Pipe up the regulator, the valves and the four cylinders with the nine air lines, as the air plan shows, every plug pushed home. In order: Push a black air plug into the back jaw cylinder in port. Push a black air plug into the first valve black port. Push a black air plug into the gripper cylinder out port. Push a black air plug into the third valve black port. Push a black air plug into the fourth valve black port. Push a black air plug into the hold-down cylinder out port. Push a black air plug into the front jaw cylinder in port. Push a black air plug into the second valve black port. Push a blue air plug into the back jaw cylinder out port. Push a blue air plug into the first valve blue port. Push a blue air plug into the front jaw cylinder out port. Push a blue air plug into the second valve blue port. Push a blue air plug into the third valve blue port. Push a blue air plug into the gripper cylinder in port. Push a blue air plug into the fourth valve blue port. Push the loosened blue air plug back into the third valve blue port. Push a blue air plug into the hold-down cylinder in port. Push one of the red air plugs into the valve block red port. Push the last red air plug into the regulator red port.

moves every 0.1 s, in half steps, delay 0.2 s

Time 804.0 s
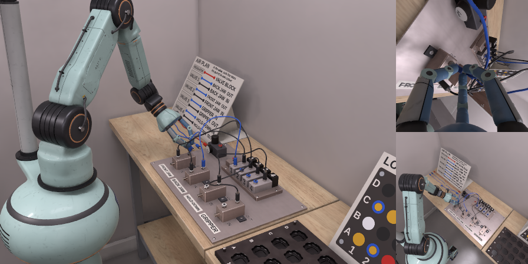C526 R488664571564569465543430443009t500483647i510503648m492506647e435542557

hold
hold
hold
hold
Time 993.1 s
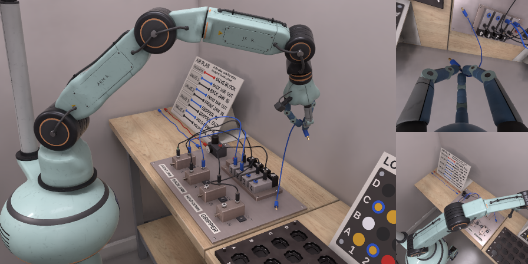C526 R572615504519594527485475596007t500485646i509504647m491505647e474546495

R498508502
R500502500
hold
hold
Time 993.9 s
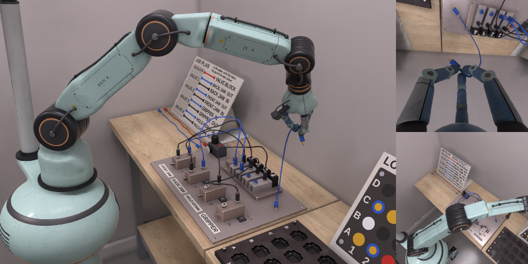C526 R571619505517593533489468594007t500485646i509504647m491505647e474546494

R481522514513506505500
R479524514515508506500
R479524514515508506500
R477526515515508506500
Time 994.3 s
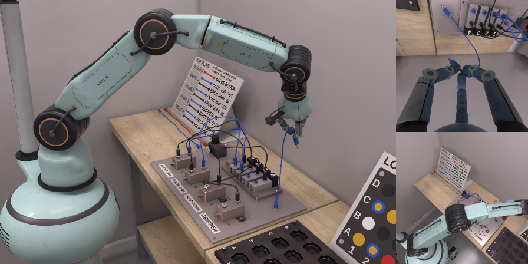C526 R567624508515590541495459591007t500485646i509504647m491505647e473545493

R476526517517508506500
R476524517517508508500
R476522515515506506500
R474522515513508505500
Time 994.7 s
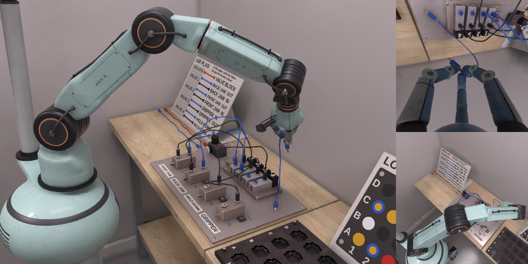C526 R562629512514585550503449586007t500485646i509504647m491505647e473544492

R474520517511508505500
R472518515510508503500
R471520513510508503500
R471518513508508503500
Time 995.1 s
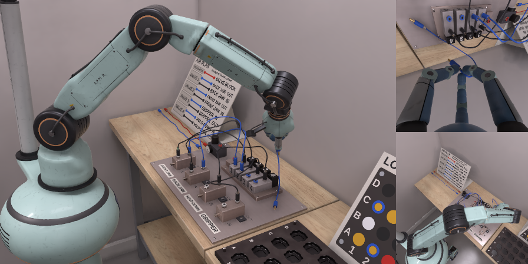C526 R556633515515581557509442581007t500485646i509504647m491505647e471542492

R472516515508508503500
R470516516510508503500
R472518515510508503500
R474516515510508503500
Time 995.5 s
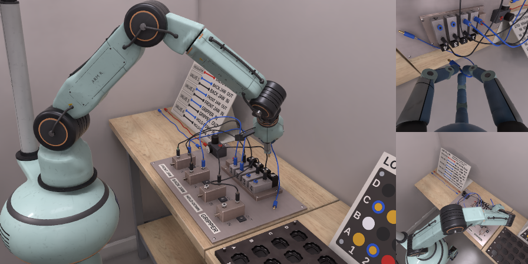C526 R549638519517577562516436575007t500485646i509504647m491505647e468540493

R474516517508508503500
R474518517506508501500
R474520519506508499500
R476522519506506499500
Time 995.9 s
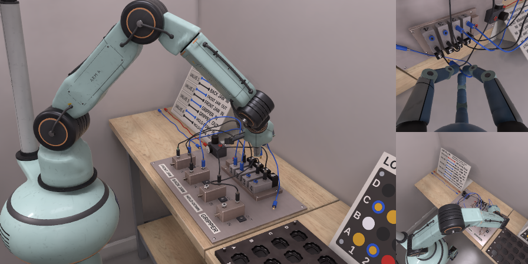C526 R543641523520573565522432570007t500485646i509504647m491505647e466538493

R476522517504506500500
R481518512504504500500
R487510510502502500500
R494506505500502500500
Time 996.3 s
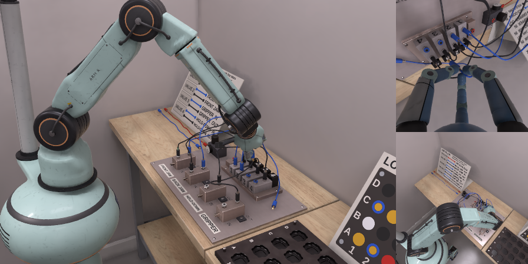C526 R539645526523571567524429567007t500485646i509504647m491505647e466538494

R498502502
hold
hold
hold
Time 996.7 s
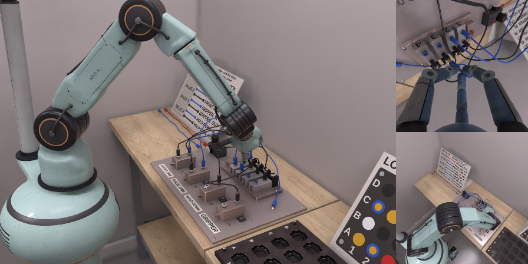C526 R538646526524571566524429567007t500485646i509504647m491505647e465537495

R500506500502500502500
R500514500504500504500
R502520500505500506500
R502524500505500508500
R500524498507500509500
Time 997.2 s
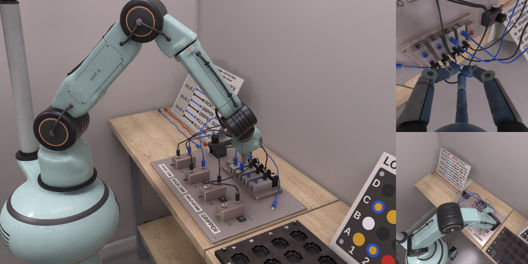C526 R538648527522570568526429565007t500485646i509504647m491505647e468539494

R500524498507500509500
R500524500507500509500
R502524500507500509500
R502518500505500508500
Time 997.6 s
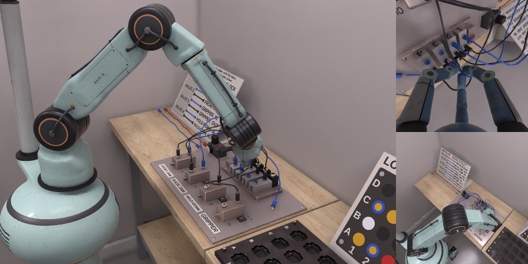C526 R538654527517568572531427561007t500485646i509504647m491505647e473545492

R502512500
R500506500502500502500
hold
hold
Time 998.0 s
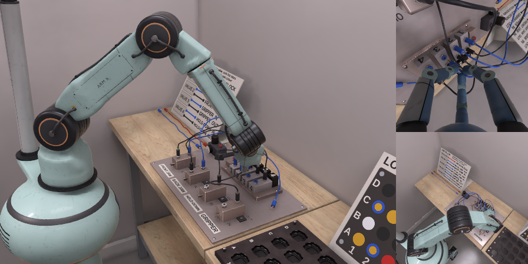C526 R539656527514566573534427559007t500485646i509504647m491505647e475548492

hold
R500500500
hold
hold
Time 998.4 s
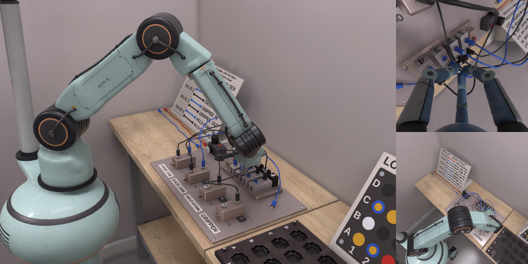C526 R539656527514566574534427559007t500485646i509504647m491505647e475548491

R500502498
R502506498
R502508498
R502508500
R500508500
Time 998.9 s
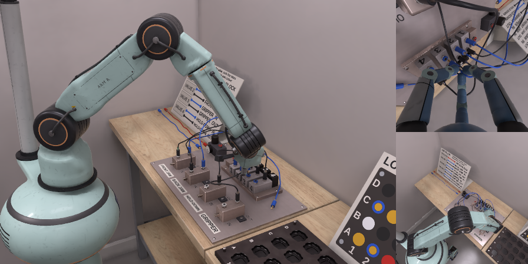C526 R539657526514566574534427559007t500485646i509504647m491505647e476549491

R500506500
hold
hold
hold
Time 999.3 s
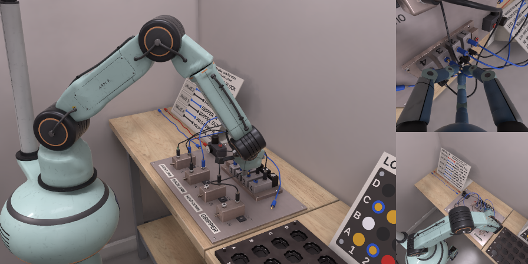C526 R539659526514566574534427559007t500485646i509504647m491505647e477549491

hold
hold
R502504502
R502506502
hold
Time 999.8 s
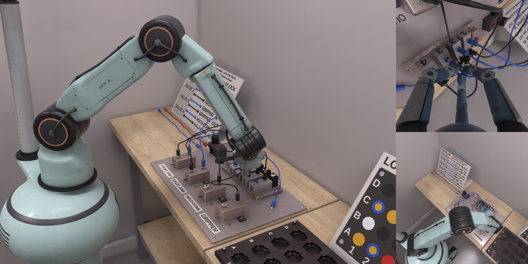C526 R539659526514566574534427559007t500485646i509504647m491505647e477550491

hold
hold
hold
hold
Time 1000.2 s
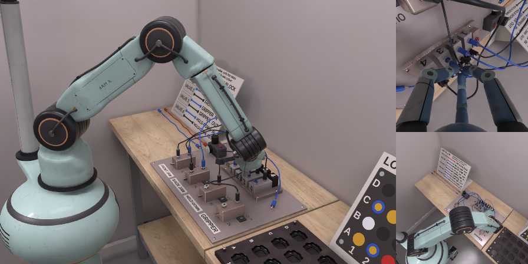C526 R539660526514566574534427559007t500485646i509504647m491505647e477550491

hold
R500502500
R500504500
R500506500
R500506498
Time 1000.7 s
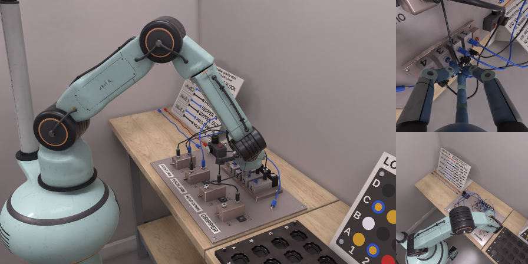C526 R539660526514566574534427559007t500485646i509505647m491505647e477550491

R500506498
R498506500
hold
hold
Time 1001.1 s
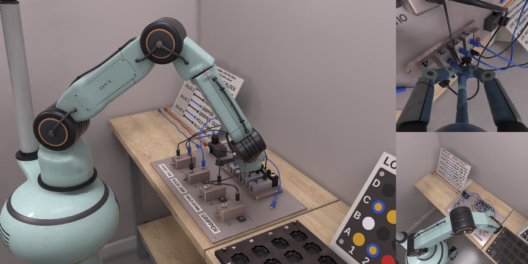C526 R539661526514566574534427559008t500485646i508506647m491506647e478551491

hold
hold
hold
hold
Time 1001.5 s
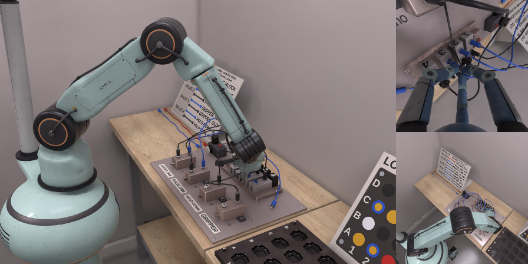C526 R539661526514566574534427559008t500485646i508506647m491506647e478551491

R500504502
R500508500
R500508500
R500508500
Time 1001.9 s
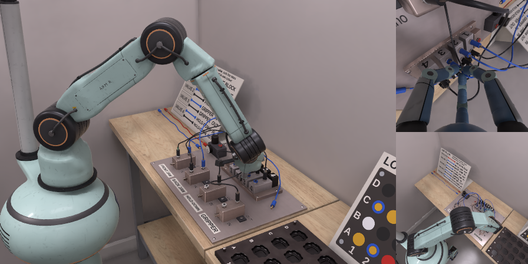C526 R539661526514566574534427559008t500485646i508506647m491506647e478551491

Ri498498499
Ri498497499m502497499
Ri496495498m504496498
Ri495493497m505494497
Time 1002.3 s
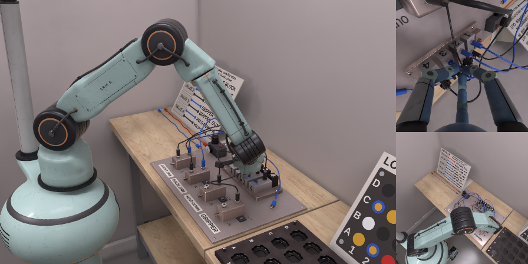C526 R539662526514566574534427559008t500485646i509506647m491506647e478551491

Ri493492496m506493496
Ri492492496m507493496
Ri491493495m508494495
Rt500502500i490494495m509495496
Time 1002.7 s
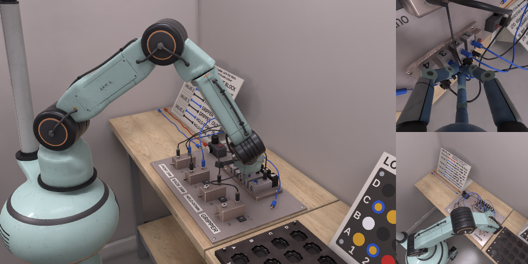C526 R539662526514566574534427559006t500484647i508503647m492503647e478551491

Rt500503500i489496495m509497496
Rt500499499i504505499m494506499
Rt500495499i512509499m487509499
Rt500493499i514510498m486510498
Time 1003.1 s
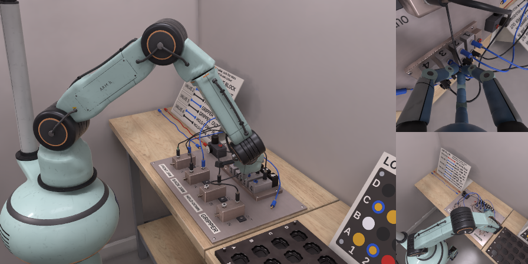C526 R539662526514566574534427559005t500484647i508503647m492503647e478551491

Rt500496500i511507500m490506500
R500498500i503502501m498501501
Ri499499501
Ri498498501m503498501
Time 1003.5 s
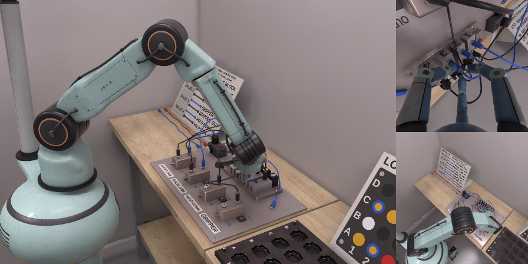C526 R539662526514566574534427559030t500479646i520512646m480512645e478551491

R500500500496504502500i498498500
R498502502491508505500m501499500
R498502504487512508500
R500502502483516510500
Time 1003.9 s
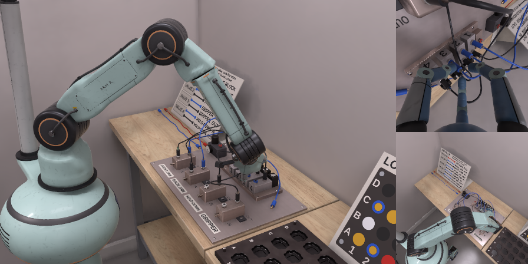C526 R539662526515569571537429560026t500479646i518511647m482511647e477550492

R500500502483516512500
R500500504483516512500
R500502504481518510500
R500500504481516510500
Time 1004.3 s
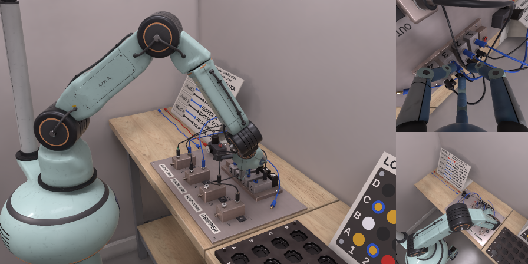C526 R539663526517577562548439563025t500479646i518510647m482510647e474546496

R498500504481516512500
R501502506481516512500
R501502506481516512500
R500502504483516510500
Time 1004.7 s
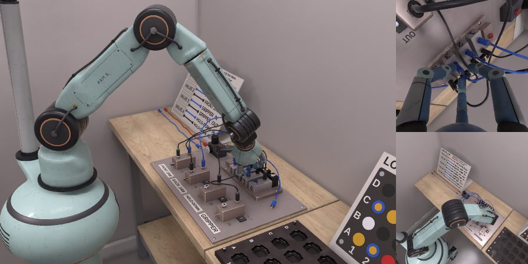C526 R539663527517587547562454564025t500479646i518510647m482510647e472543501

R500502502483518510500
R500502502481518512500
R501502506481516512500
R501502506481516510500
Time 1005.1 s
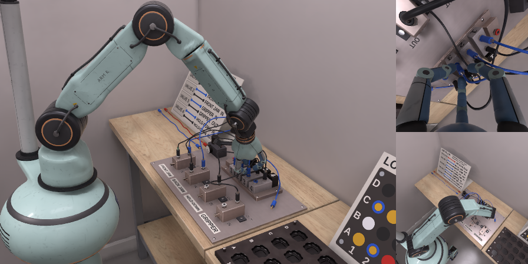C526 R539664527515593535572466561025t500479646i518510647m482510647e470542505

R500502504483516510500
R500500504483518512500
R500502502481518512500
R502502502481518512500
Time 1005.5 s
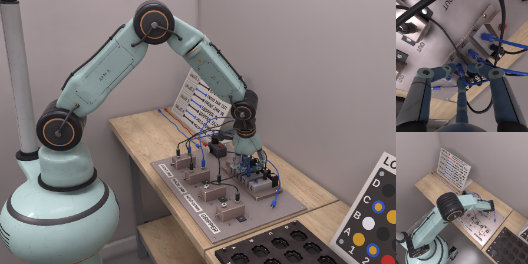C526 R539664528509598519582482554025t500479646i518510647m482510647e470543510

R500502502481516512500
R500502504483516510500
R502502504485514508500
R500504502491510505500
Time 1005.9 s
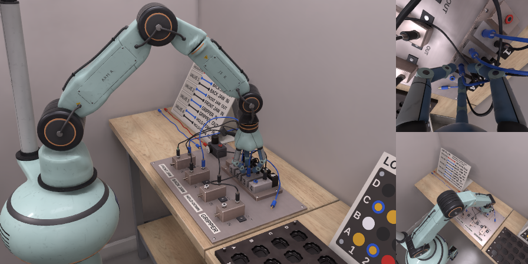C526 R539665528503600506588494546025t500479646i518510647m482510647e472546514

R500502500494504503500
R500500500
R500500500500500500500
hold
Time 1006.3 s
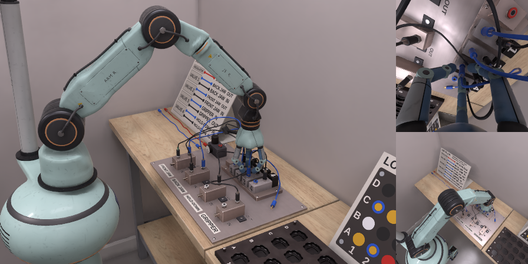C526 R539665528500600499591500541025t500479646i518510647m482510647e473547516

R500500500
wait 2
Rt500504500i496497500m505497500
hold
Rt500504500i496498500
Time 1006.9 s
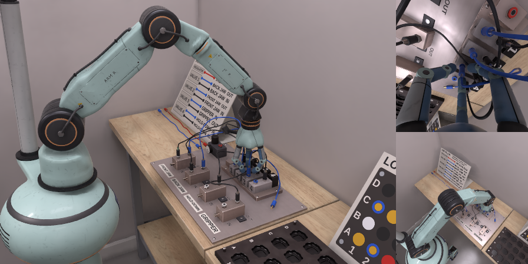C526 R539665528500600500591500541024t500480646i517510647m483510647e473547515

Rt500504500i495498500m505497500
Rt500504500i495498500m505497500
Rt500504500i496497500m505497500
Rt500504500i495497499m500500499
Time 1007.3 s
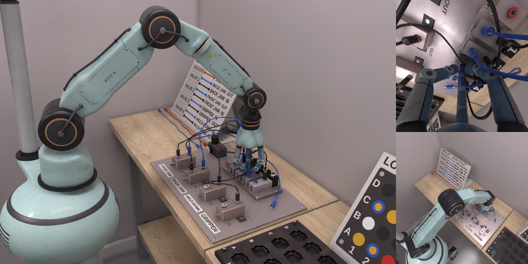C526 R539665528500600500591500541012t500485646i512507647m488507647e473547515

Rt500505500i499499499
Rt500509496i487493493m514492492
Rt500515491i479487485m524487485
R498502500t500517489i476486483m526485483
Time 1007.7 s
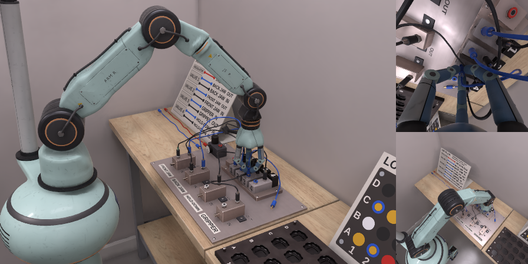C526 R539665528500600500591500541009t500488647i511507647m488507647e473547516

hold
hold
Rt500518489i475485481m527485481
Rt500521487i472484478m529483478
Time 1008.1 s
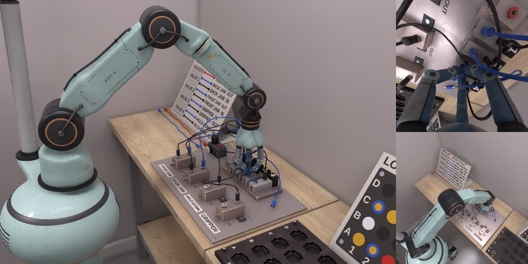C526 R539665528501600500591499541006t500489646i509506646m490505646e473547516

Rt500523485i470482475m532482474
hold
R498504500
R498506500
R498508500
R498512500
R498514500500500502500
R496516500
R496518500
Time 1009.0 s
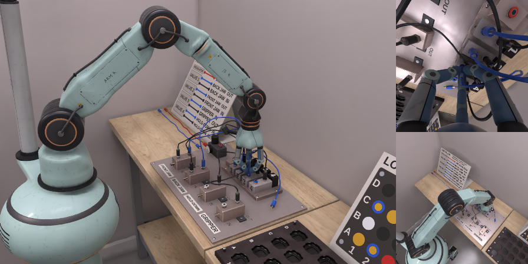C526 R539666528501600500591499541006t500489645i509506646m490506646e473547516

R496520502
R496520502
R496518500
R496522500
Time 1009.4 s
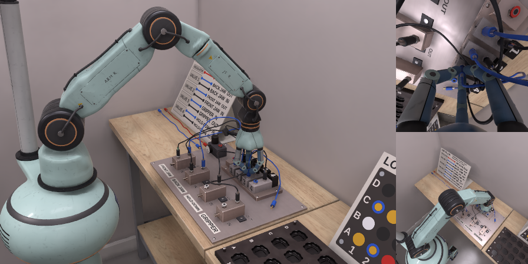C526 R539667528501600500591499541005t500490645i509506646m490506646e474548516

hold
hold
hold
hold
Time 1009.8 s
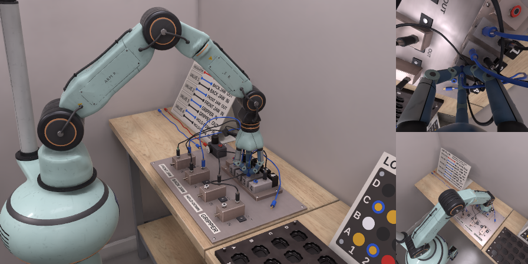C526 R539667528501600500591499541005t500490645i509506646m490506646e474548516

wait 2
R496518502
R496514502
R496510500
R496506500
R498502500
R498500500
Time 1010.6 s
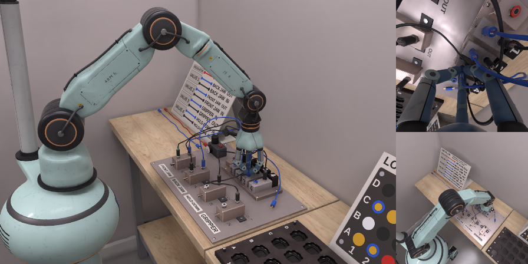C526 R539667528501600500591499541005t500490645i509506646m490506646e474548516

R496496500
R496492500
hold
hold
